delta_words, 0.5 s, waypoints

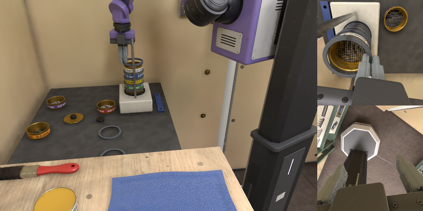R 312 213 1107, 0 100 0, 66 0 75, 94. L -149 348 1013, -3 100 1, -100 -3 5, 6. Base. Camera 1339, 0 49 87, 100 1 0

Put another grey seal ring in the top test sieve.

R right 0 L down 9 tipaway 0 close 1 B500500500
